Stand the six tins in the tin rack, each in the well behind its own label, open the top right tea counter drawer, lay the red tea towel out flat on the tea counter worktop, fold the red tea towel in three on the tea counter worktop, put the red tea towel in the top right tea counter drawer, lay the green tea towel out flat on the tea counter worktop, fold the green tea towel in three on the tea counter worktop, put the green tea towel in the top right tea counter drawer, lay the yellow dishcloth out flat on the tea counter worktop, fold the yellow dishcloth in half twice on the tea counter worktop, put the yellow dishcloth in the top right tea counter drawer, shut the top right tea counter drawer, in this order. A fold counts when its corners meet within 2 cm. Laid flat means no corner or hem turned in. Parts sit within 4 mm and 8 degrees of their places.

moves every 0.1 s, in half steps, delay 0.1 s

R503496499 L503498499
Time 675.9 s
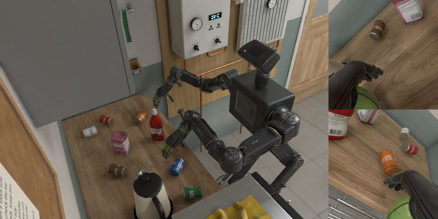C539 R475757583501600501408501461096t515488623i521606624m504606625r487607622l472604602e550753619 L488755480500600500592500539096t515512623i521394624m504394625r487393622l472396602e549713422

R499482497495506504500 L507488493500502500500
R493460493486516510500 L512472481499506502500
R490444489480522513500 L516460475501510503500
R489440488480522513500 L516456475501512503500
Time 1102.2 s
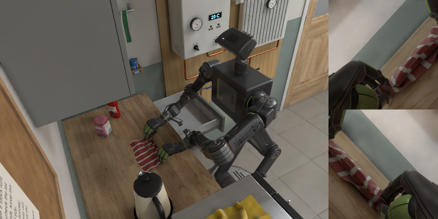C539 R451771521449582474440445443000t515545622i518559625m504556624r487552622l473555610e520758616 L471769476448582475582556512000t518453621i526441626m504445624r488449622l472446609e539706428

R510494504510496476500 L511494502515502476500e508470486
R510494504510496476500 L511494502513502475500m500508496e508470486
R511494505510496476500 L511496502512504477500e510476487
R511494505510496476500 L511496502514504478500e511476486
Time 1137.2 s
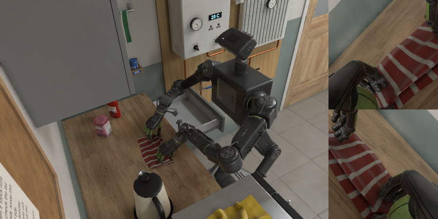C539 R460770523493600495426491433034t515522624i521570625m504571625r487572622l473573610e501747612 L475769479489599498598511519033t515478624i521429625m504429625r487429622l472427609e547711421

Rt500501500 Le490466501
Le486454503
Le484450507
R502500501
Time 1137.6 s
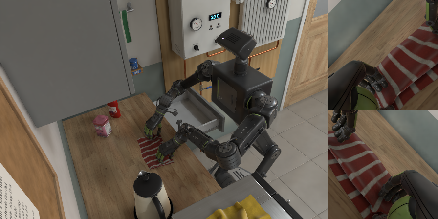C539 R460770523493600495426491433033t515523624i521570625m504571625r487572622l473573610e501747612 L475769479489599498598511519033t515478624i521429625m504429625r487429622l472427609e544702422

hold
Rt501500501 L503498499
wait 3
R504496500500496500500 L503494502
R508492498498494499500 L505490503
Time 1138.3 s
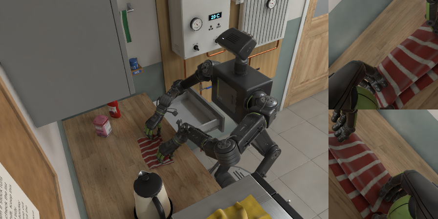C539 R460770523493600495427491433033t515523625i521570625m504571625r487572622l473573610e501747612 L475769479489599498598511519033t515478624i521429625m504429625r487429622l472427609e544701422

R510492495497492501500t500499499 L508492503
R513494491499490502500 L508496503503502499500
R514496490500490500500 L506500501
R510498487500490500500 L506500499500502500500
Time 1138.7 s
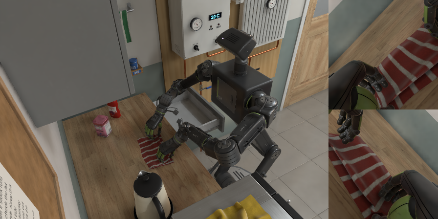C539 R462770521494600493431491428033t515523624i521570625m504571625r487572622l473573610e500747612 L476768480490599499598510519033t515478624i521429625m504429625r487429622l472427609e545701422

R506504490500492500500 L503502499
R504506493500496500500 L501504498
R504504498
L503500499
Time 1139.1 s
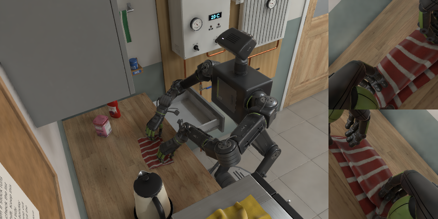C539 R463771520494600493434491425034t515522624i521570625m504571625r487572622l473573610e500747611 L476769480490599499598510518033t515478624i521429625m504429625r487429622l472427609e545701422

hold
Rt500500501
Rt500503501i500498500m500497500r500497500l500497500 Lr500503500l500502500
R501500498t501509498i500495499m500497499r500493500l500494500 L500498500t501493499i500503500m500502500
R499500497t502521494i499489497m500493498r500493500l500493500 Lt500495500i500504500m500505500r500505500l500504500
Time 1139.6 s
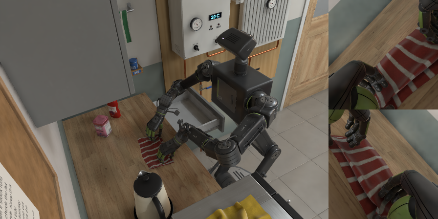C539 R463771520495600493434491425028t515526624i521568625m504569625r487569622l473570610e500747611 L476769480490599499598510518031t515476624i521430625m504430625r487431622l472428609e545701422

Rt503527490i499485496m500491497r500494500l500494500 L498498499i500504500l500504500
Rt502520493 Lt500498500i500502500m500501500r500504500l500505500
R501496498i500492498m500495499r500497500l500497500 L500498500t501488497i499506499m500503499r500504500l500505500
Rt500508497i500491498m500497500r500497500l500497500 L500498500t500497500i500504500m500505500r500505500l500505500e496490502
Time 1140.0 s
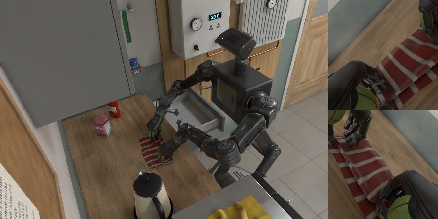C539 R462771519494600493434491425000t517546618i521560623m504560622r487562622l473564610e500747611 L476769480490599499598510518020t516469623i521435625m504434625r487436622l472434609e544701422

R501498498t500509497i500490497m500497500r500496500l500497500 Lt499499501i500504500e495490504
R499498497t500510496i500489497m501496500r500496500l500496500 L499496497t499501502i500503501m500504501r500505500l500505500
Rt500511496i499488497r500497500 L498498499t500498500i500504500m500505500
R501498498t500512495i499487496m500496499r500497500l500497500 L498498499t500495500i500505500m500505500r500506500l500506500
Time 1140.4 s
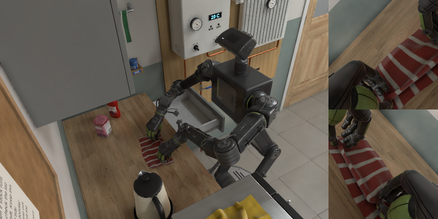C539 R462771519494600493434491425000t517546619i521559624m505557623r487558622l473560610e500747611 L475769480490599499598510518012t515467624i521440626m504440626r487442622l472440609e544700422

R501498498t501513495i499487496m500495499r500497500l500497500 L500498500t500495500i500506500m500506500r500506500l500506500
Rt501514494i500486495 L500496500t500496500i500505500m500505500r500506500l501506500
Rm500495499r500498500l500498500 Lt500495500i500506500m500506500r500506500l501506500
Rt501515493i499485494m500495498r500498500l500498500 Lt500495500i500506500m500506500r500506500l500506500
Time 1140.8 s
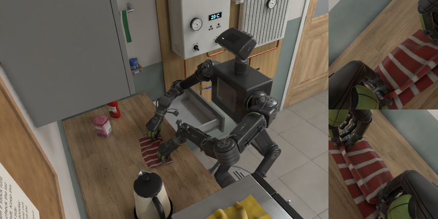C539 R461771519494600493434491425000t518546620i522559625m504555624r487555622l473557610e500747610 L475769480490599499598510518001t515462625i521446626m504447626r487449622l472447610e544700423

Rm500495498r500498500l500498500 L501498498t500495500i500506499m500506500
Ri499484494 Lt500492499i500507498m500505499
Lt501488496i499507497m500504497
Lt502476491i498513495m501507496
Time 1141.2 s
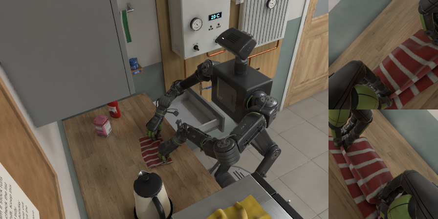C539 R461771519494600493434491425000t518546620i522559625m504555624r487553622l473555610e500747610 L475769480490599499598510518000t516462626i522448626m503450626r487453622l472451609e544700423

Rt500516493r500499500l499499500 Lt503468485i498519492m501510495
Rm500495498 Lt503468485
hold
Rt500516492i498483494l500499500
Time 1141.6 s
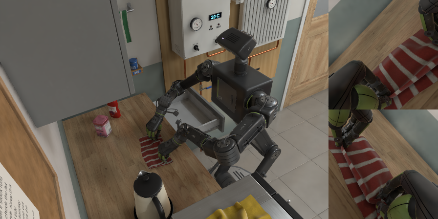C539 R461771519494600493434491425000t518546621i522559626m503554624r487552622l472554610e500747610 L474769480490599499598510518000t515461625i519449626m502453625r487453622l472451609e544700423

Rm501495498r500499500
Rt500517492
Ri498482493m501495498l500499500
R501496498m500494498r500499500
R495488497497498498500 L498490496503502502500
R490480494494496494500t500518491 L493482493508504503500
R485474493497498493500i498482493l500499500 L487476490507504500500
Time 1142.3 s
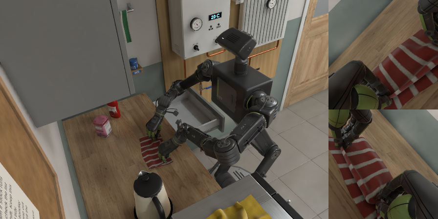C539 R461769518496600491435491425000t518546621i522559626m504553624r487550622l472553610e499746610 L474767479489599501598511517000t515461625i519449626m502453625r487453622l472451609e545699421

R485474493 L485474490
R484474492r500499500 L484474492503502499500
R484474492 L484474492501500498500
R483474489501500498500t501519491 L482474491501500498500
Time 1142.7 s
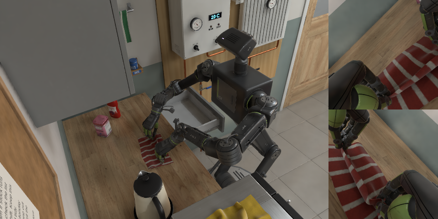C539 R457764517498600491435492424000t518546621i521559626m503553624r487550622l472552610e495744607 L470763478490599504598509516000t515461625i519449626m502453625r487453622l472451609e545696421

R482476491 L481474493501500498500
R482474491 L480474490500500496500
R482472491501500498500i499481493m501494497 L480472490
R480472490 L480472490501500498500
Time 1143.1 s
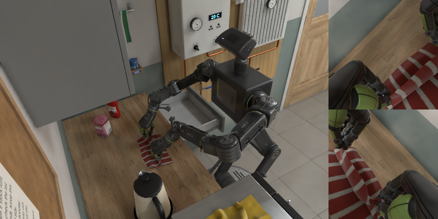C539 R452759515499600491435493424000t518546621i521559626m503553624r487549622l472552610e491742603 L465757476493600504599507516000t515461625i519449626m502453625r487453622l472451609e544692422

R479472489503500499500 L480474490501500498500
R480472490503500499500l500499500 L480472490
R485474490 L482472491501500498500
R489476491503500499500 L488474493499500497500e496480507
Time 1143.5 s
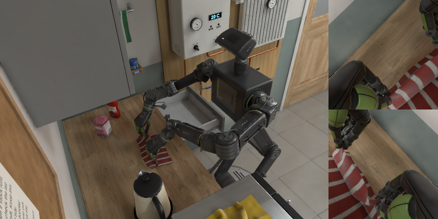C539 R447754513501600493435495424000t518546622i523558626m504553624r487549622l472551610e487739598 L461752474494600505599505516000t515461625i519449626m502453625r487453622l472451609e543690423

R496476495 L494476494499500497500
R510480499501500498500 L510480499500500496500
R524484503502500497500 L524484503
R532492506504500498500 L532492506502500497500
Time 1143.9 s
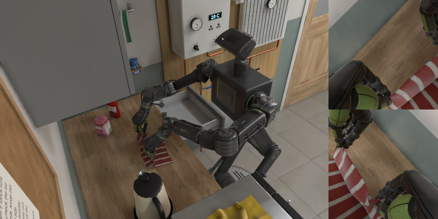C539 R447750512502600494435497424000t518546622i523558626m504553624r487549622l472551610e485737596 L461748473497600505599502515000t515461625i519449626m502453625r487453622l472451609e544686423

R531498507504500498500 L532498506
R520502506 L521500504499500497500
L509500501
R502498501
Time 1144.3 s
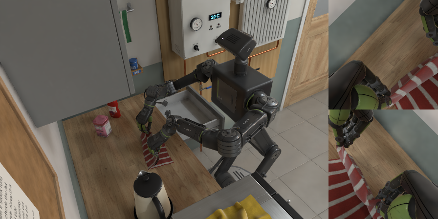C539 R452750513504600496435500424000t518546622i523558626m504553624r487549622l472551610e486737597 L466747474499600505599500515000t515461625i519449626m502453625r487453622l472451609e545686422

hold
hold
hold
R504498500 L504500500
R514506504499500502500 L514508504498500503500
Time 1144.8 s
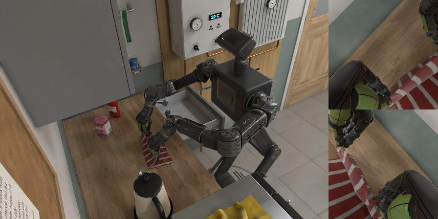C539 R452750513504600496435500424000t518546622i523558626m504553624r487549622l472551610e486737597 L465748474499600505599500515000t515461625i519449626m502453625r487453622l472451609e545686422

R522516509495500504500 L524516508497500505500
R529520511494500506500 L527520510496498507500
R529520511494500506500 L527520510496498507500
R524520510495502504500 L527522510497500508500
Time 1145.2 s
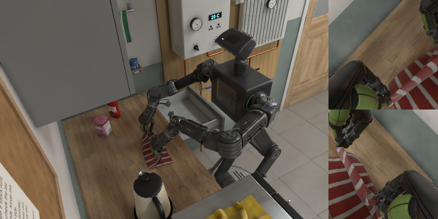C539 R457753515501600493435495424000t518546622i523558626m504553624r487549622l472551610e490741603 L470751476495600502599504516000t515461625i519449626m502453625r487453622l472451609e546689421

R524522510495500504500 L525524509497500508500e502510497
R524524510494500506500 L525524509497500508500e502516497
R524524510494500506500 L525522509497500508500e502518497
R522524509494500506500 L525524509499500509500
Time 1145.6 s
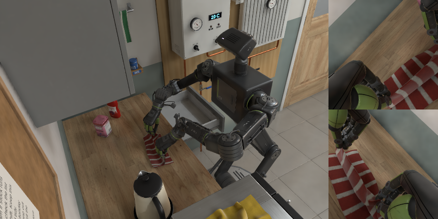C539 R461759517497599489435490425000t518546622i523558626m504553624r487549622l472551610e496743609 L474757478489599500598510516000t515461625i519449626m502453625r487453622l472451609e547692420

R521524508494500506500 L524524508499500509500
R519528507495500504500 L522530507499500506500
R516526508495500504500 L518526504499500506500
R510516506 L512516503
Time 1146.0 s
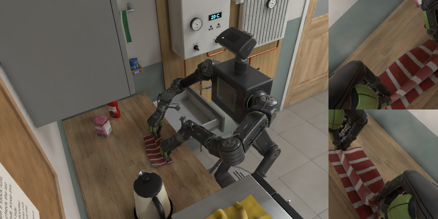C539 R465764519494599485436484425000t518546622i523558626m504553624r487549622l472551610e502746615 L478763479484599499597516516000t515461625i519449626m502453625r487453622l472451609e548698419

hold
R501498498
hold
R503498499
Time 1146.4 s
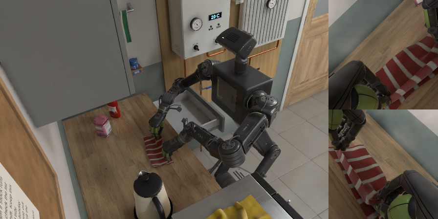C539 R466766519493598484436483425000t518546622i523558626m504553624r487549622l472551610e503746615 L479764479483599499597517516000t515461625i519449626m502453625r487453622l472451609e548699419

hold
R504504500498500503500e501514503 L503502499498500503500
R503514502494500506500 L504512500496500507500
R505518503492500505500 L507516500495500508500
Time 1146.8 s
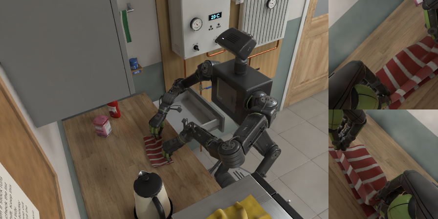C539 R466768519491598482436481426000t518546622i523558626m504553624r487549622l472551610e504748616 L479766479481598498597519516000t515461625i519449626m502453625r487453622l472451609e548701419

R503510502491500506500 L504512500496500510500
R502508501494500506500t500517492i497484493m501495498r500501500l500501500 L504514500499500506500t504471487i500516493m502505497r500499500l500499500
Rt498506497i497491496m500500499r500505500l499505500 Lt502484493i501506497m502498498r500493500l500495500
Rt497492502i498499499m500506501r500508500l499508500 Lt500500498i500494500m501490500r500490500l500489500
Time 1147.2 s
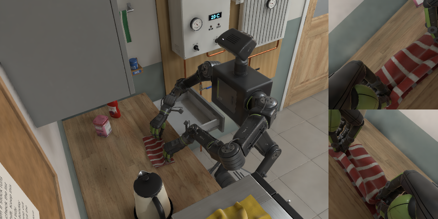C539 R466770519488597478437475427000t518546622i523558626m504553625r487551622l472552610e507749619 L479768479476597496596524515000t516460625i522448626m503452625r487451622l472450609e548704419

Rt497488503i498502499m500507501r500508500l500510500 Lt499507499i499491499m501488500l500488500
Rt498487503m500507501r500507500l501506500 Lt499509501i499492499m500489501r500492500
Ri500503500m500503500l501504500 Lt500507501i500495500l500495500
Rt500497500 Li500499500m500499500
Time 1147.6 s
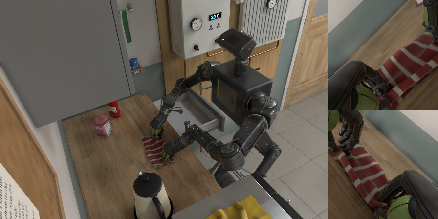C539 R466770519488597478437475427013t515533625i521560625m504561625r487560622l473562610e507749619 L479768479476597496596524515013t515467624i521439625m504439625r487440622l472438609e548704419

Rt500501500 Lt500501500
Rt500496500i500505500m500505500r500506500l500506500 L503496499t500505500i500496500m500496500r500494500l501495500
R503496499 L503494499
R504492500t500493500i500507500m500507500r500507500l500507500 L504492500t500507500i500493500m500493500r500493500l500493500
R508486503 L506488501
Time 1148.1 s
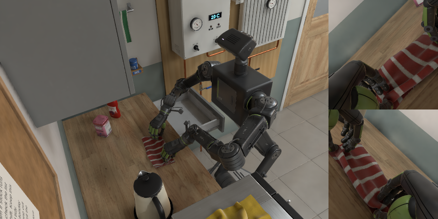C539 R466769519488597478437475427021t515529625i521565625m504565625r487566622l473568610e507749619 L480767479476597496596524515022t515472624i521435625m504435625r487434622l473432609e548703419

R510480504t500496500i500504500m500504500r500503500l499504500 L508480503t500504500i500496500m500496500r500496500l500496500
R508472503 L508472503t500502500
R504464500 L506464501
R501458498 L501458498e499466497
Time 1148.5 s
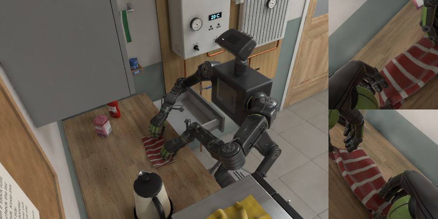C539 R467765520488597478437475427031t515524624i521570625m504570625r487570622l472572610e505747619 L481763480476597496596524515031t515476624i521430625m504430625r487430622l473428609e548701418

R498456496e476490485 L496456495498500499500e501464498
R495460497506500499500e485492490 L496460495499500494500e500468500
R487462499508500498500e471478479 L493462489496502491500
R477470502511500497500 L494470482496502488500
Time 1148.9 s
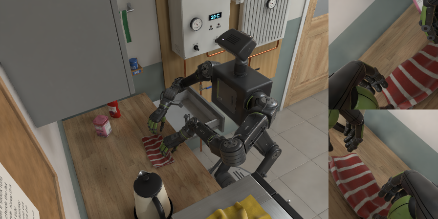C539 R466756520488597480437477426031t515524624i521570625m504570625r487570622l472573610e500744615 L480754479479598495596522515031t515476624i521430625m504430625r487429622l473428609e548693418

R469474509511500497500 L496472476495502485500
R464474513511498497500 L496470472495502485500
R469482511508498498500 L498478477497502489500
R485490505 L500490488
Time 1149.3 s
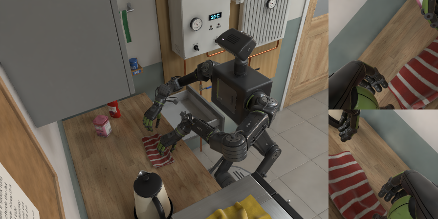C539 R458751522490599488437484424031t515524624i521570625m504570625r487570622l472573610e494739613 L479749474489599492598512513031t515476624i521430625m504430625r487429622l473428609e550687417

R499496502 L502496497
hold
L503498499500500500500
R512504500500502500500 L505506503
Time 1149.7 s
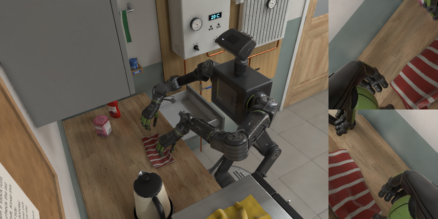C539 R457751522491599488437485424031t515524624i521570625m504570625r487570622l472573610e494739613 L479748473490599492599511512031t515476624i521430625m504430625r487429622l473428609e551687417

R526514500498504503500 L513520510501498498500
R534522498496506507500 L518530516503496499500e489514507
R533526500494506506500 L518532516
R529528499494506506500 L515530514502498501500
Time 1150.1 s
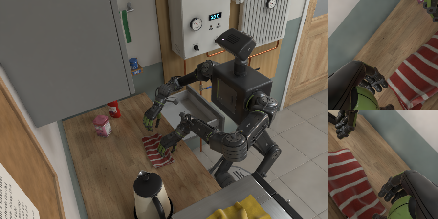C539 R462754522487598486435482426031t515524624i521570625m504570625r487570622l472573610e499742616 L481753475491599493598510514031t515476624i521430625m504430625r487429622l473428609e549689418

R523530500494506506500 L511534509503498499500
R514530500495504504500 L507534507504496500500
R507532500498504503500 L504536505
R503534499499502502500 L502536504504498500500
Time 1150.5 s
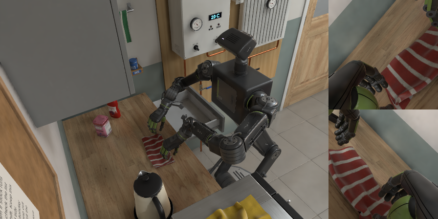C539 R466761522484597483433477430031t515524624i521570625m504570625r487570622l472573610e504746618 L482761478491599495598510516031t515476624i521430625m504430625r487429622l473428609e548695419

R503536499 L502536504506498501500
R503528499 L503528502e500518500
L503512499
hold
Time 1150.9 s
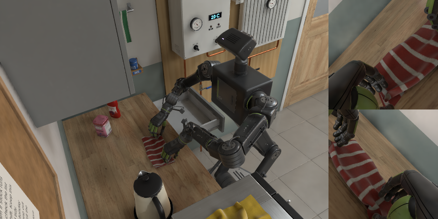C539 R466768522483597483433476430031t515524624i521570625m504570625r487570622l472573610e507748619 L482768478490599498598510518031t515476624i521430625m504430625r487429622l473428609e547699419

hold
hold
Lt500497500i500501500m500501500r500503500l500503500
Lt501492498i500503499m500502499
Lt500497500i500501500m500501500
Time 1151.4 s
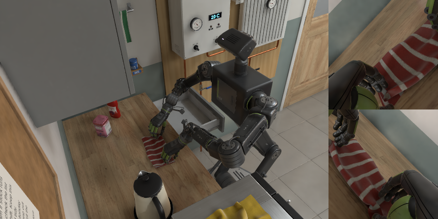C539 R466768522483597483433476430031t515524624i521570625m504570625r487570622l472573610e507748619 L482768478490599498598510518027t515473624i521431625m504431625r487432622l473430609e548699419

Lt500495499i500503500m500502500
Lt501492498i500505499m500503499
Lt500501500i500501500m500501500
Lt500498500i500501500m500501500r500505500l500505500
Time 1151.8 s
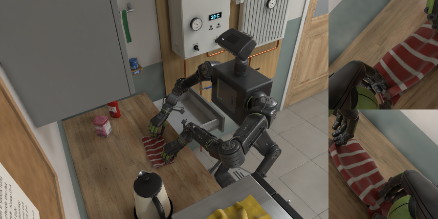C539 R466768522483597483433476430031t515524624i521570625m504570625r487570622l472573610e507748619 L482768478490599498598510518017t516467623i521435624m504433624r487432622l473430609e548699419

Lt499504502i500498501m500499501
Lt500498500i500501500m500501500
Lt500502501i500502500m500503500r501500500l500499500
Lt500497500m500501500r500502500l500502500
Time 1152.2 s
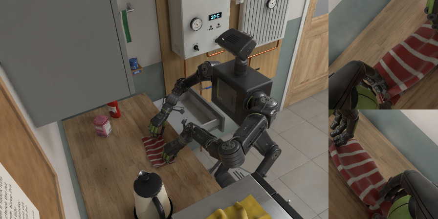C539 R466768522483597483433476430031t515524624i521570625m504570625r487570622l472573610e507748619 L482768478490599498598510518019t515469624i521435625m504434625r487437622l472435609e548699419

Lt500502500m500502500r500499500l500499500
Lt500497499i500501500m500501500r500503500l500503500
Lt500499500i500503500m500504500r500501500l500501500
Lt500497500i500501500m500500499r500503500l500503500
Lt500493498i500503499m500501499
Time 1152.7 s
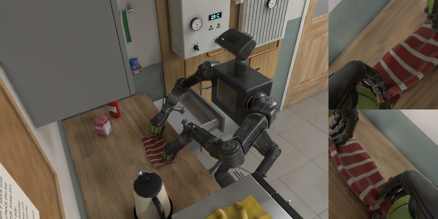C539 R466768522483597483433476430031t515524624i521570625m504570625r487570622l472573610e507748619 L482768478490599498598510518014t515467624i521438625m504437625r488439622l472437610e548699419

Lt499500500i500501500m500500501r500503500l500503500
Lt500497499i500502499m500502500
Lt501494498i500504499m500503499r500502500
Lt501491498i500505499m500503499l500501500
Lt501494498
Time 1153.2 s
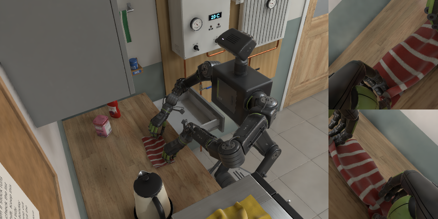C539 R466768522483597483433476430031t515524624i521570625m504570625r487570622l472573610e507748619 L482768478490599498598510518004t516460622i521442624m504439624r488442622l472440610e548699419

Lm500502500r500501500l500502500
Lt500496499i500503499m500502500r500502500
Lm500502500
Ll500501500
Lt500495498i499504499m500502499r500501500l500501500
Lm500503499
Lr500501500
Li500504499l500501500
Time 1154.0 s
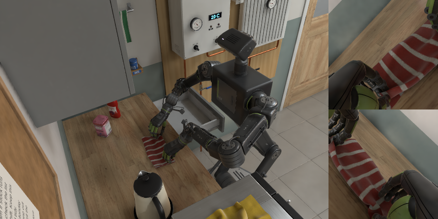C539 R466768522483597483433476430031t515524624i521570625m504570625r487570622l472573610e507748619 L482768478490599498598510518001t516458622i521443624m504442624r488445622l472444610e548699419

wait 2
R503502499
R503506499
R503510499 Li500504499
R501508498
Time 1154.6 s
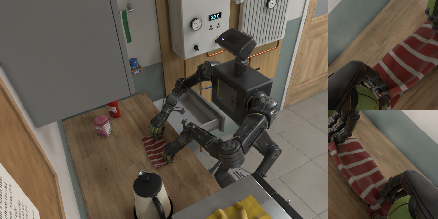C539 R466770522483597483433476430031t515524624i521570625m504570625r487570622l472573610e507749619 L482768478490599498598510518001t516458622i521443625m504442624r488445622l472444609e548699419

R501506498 Lr500501500
Rt501499500
Rt501498500
hold
R502502501t501497501
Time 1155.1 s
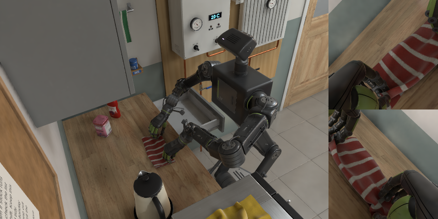C539 R466770522483597483433476430030t515525624i521570625m504570625r487570622l472573610e507749619 L482768478490599498598510518001t516459622i521443625m504442624r488446622l472444609e548699419

hold
R501502503t501497501
R500504504
R496504507t500496501
R495502508
